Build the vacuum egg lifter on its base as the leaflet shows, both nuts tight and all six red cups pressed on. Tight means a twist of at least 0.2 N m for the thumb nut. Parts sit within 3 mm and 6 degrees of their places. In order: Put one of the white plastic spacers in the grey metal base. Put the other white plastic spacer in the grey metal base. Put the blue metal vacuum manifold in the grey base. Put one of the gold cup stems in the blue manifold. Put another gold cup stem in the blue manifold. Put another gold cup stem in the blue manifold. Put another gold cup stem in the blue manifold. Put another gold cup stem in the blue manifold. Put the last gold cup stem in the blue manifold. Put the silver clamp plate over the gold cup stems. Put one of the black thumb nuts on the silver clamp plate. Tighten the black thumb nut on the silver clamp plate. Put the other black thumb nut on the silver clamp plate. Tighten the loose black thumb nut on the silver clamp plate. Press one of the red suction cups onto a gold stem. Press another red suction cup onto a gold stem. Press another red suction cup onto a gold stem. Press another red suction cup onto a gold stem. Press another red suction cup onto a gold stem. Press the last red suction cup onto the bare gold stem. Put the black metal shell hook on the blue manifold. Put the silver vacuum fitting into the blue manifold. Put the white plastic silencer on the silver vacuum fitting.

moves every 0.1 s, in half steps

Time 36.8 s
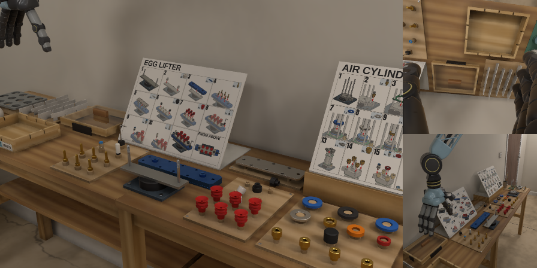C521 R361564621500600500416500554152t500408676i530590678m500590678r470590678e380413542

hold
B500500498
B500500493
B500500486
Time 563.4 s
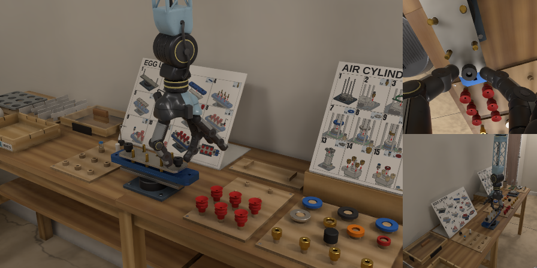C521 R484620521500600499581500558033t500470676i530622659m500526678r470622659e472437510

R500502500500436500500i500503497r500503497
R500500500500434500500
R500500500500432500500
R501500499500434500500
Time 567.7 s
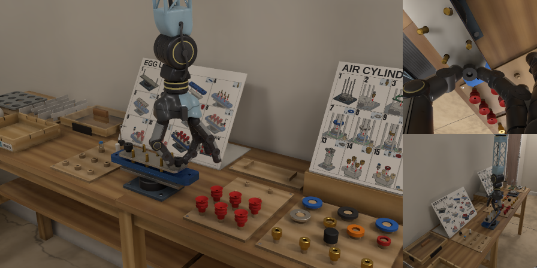C521 R484621520500600500594500534019t500477676i530595676m500519678r470595676e472437510

R500500500
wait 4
Rt500506498m500490496
Rt500501500m500499500
Rt500499500m500501500
hold
Rt500499500m500501500
hold
Rt500496500m500504500
Rt500494500i500514492m500505500r500514492
Ri500517491r500517491
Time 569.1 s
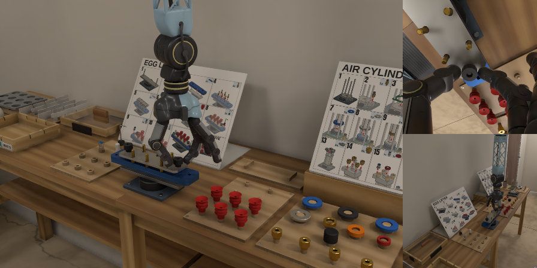C521 R484621520500600500594500534029t500472676i530598675m500524678r470598675e472437510

Rt500498500i500517490r500517490
Ri500514490r500514490
Rt500501500i500513490r500513490
R500498500500494500500
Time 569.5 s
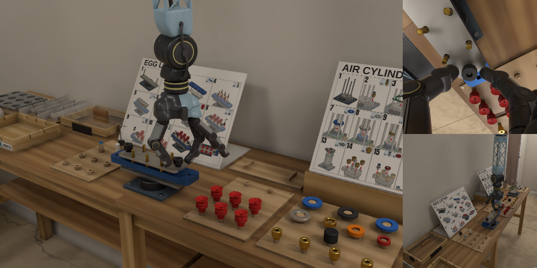C521 R484621520500600500594500534033t500470676i530618662m500526678r470619661e472437510

R500498503500482500500i500506495
R500498503500468500500r500502498
R500498500500452500500
R499498499500440500500r500501499
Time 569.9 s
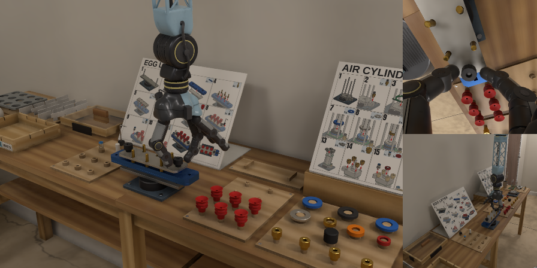C521 R484621521500600500584500554032t500471676i530624657m500526678r470624657e472437510

R499500499500434500500
R500500500500432500500
R500500500500432500500
R500500500500436500500
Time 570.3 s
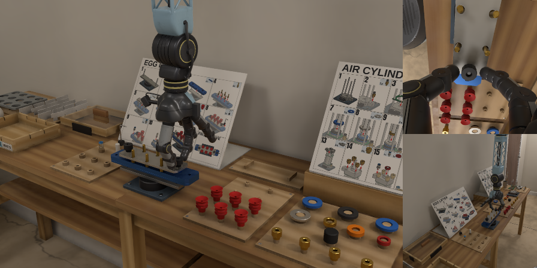C521 R484621521500600500547500588032t500471676i530624657m500526678r470625657e473437509

R500500500499440501500
R500500500499448501500
R500500500500460500500
R500500500500476500500
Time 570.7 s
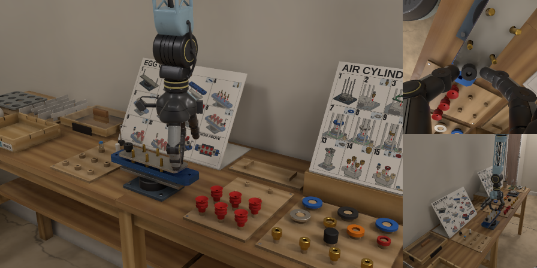C521 R484621521500600499510501600032t500471676i530624657m500526678r470625657e474437508

R500498500500490500500
hold
hold
hold
Rt500504500m500496500
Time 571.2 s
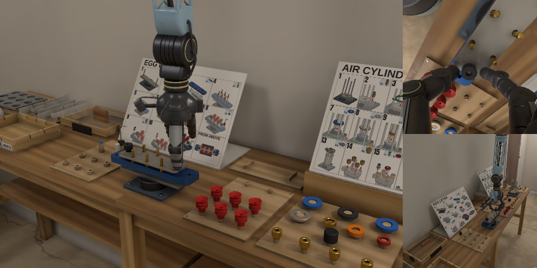C521 R484621521500600499505501600032t500471676i530624657m500526678r470625657e474437508

Rt500505500m500494500
Rt500505500
Rt500505500m500494500
Rt500500499m500494500
Rt500504498i500499501m500493497r500499501
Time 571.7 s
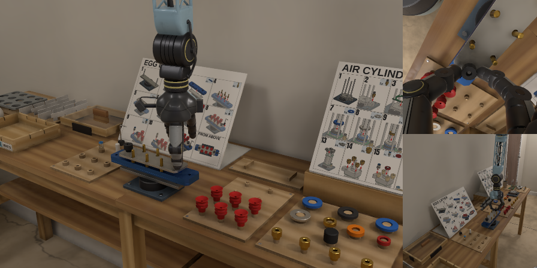C521 R484620521500600499505501600023t500474676i530624657m500520679r470625657e474437508

Rt500509497i500495504m500488495r500494505
Rt500513495i500493506m500483492r500493506
R500500500500504500500t500513496i500492506r500492506
R500500500500512500500i500492506m500483493r500492506
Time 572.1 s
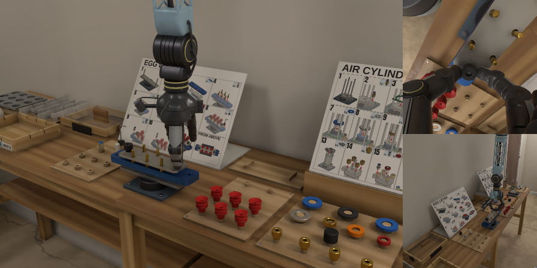C521 R484621521500600499507501600020t500476675i530617663m500519678r470617663e474437508

R500500500500524500500i500492506r500492506
R500500500500534500500i500492505r500492505
R500498500500542500500i500492505r500492505
R499498501500548500500i500492505r500492505
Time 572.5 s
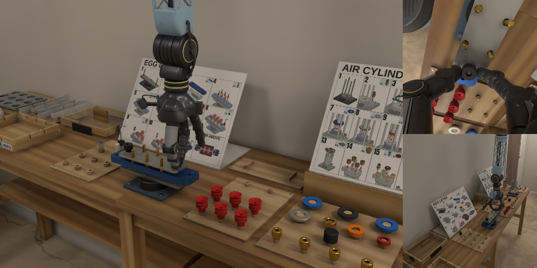C521 R484621521500600499534501594020t500476676i530607670m500519678r470607670e474437508

R499500501500550500500i500492504r500492505
R499500501500550500500i500492504r500492504
R500500500500550500500i500493504r500493503
R500500500500550500500i500495503r500494503
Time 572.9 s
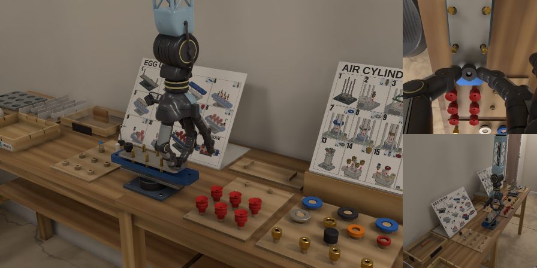C521 R484621520500600499566501575020t500476676i530598675m500519678r470597675e473437509

R500500500500548500500
R500500500500548500500
R499500501500544500500
R499500501500538500500
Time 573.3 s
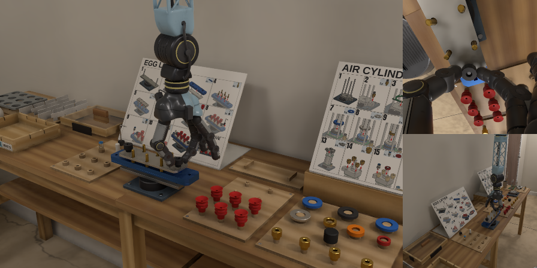C521 R484621520499600499587501548020t500476676i530596676m500519678r470595677e473437509

R499500501500530500500
R499500501500524500500
R499500501500516500500
hold
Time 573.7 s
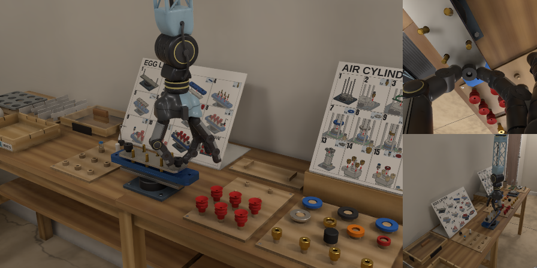C521 R484621520499600499594501534020t500476676i530596676m500520678r470595677e472437510

hold
Rt500509497i500499500m500486495
Rt500504499m500495498
Rt500499500i500501500m500501500
Ri500501500
Rt500499500
Rt500499500m500500499
Rt500497500m500502500
Rt500495500m500504500
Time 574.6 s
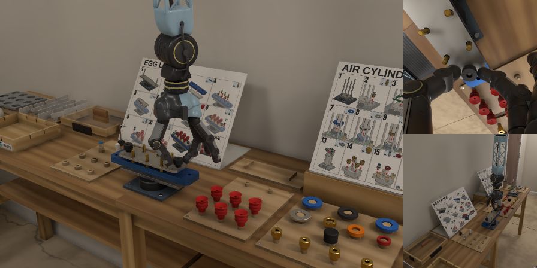C521 R484621521499600499594501534026t500473676i530596676m500523678r470595677e472437510

Rt500497500
Rt500499500i500514492m500503500r500515492
Ri500519489r500519489
R500500500500490500500i500519488r500519489
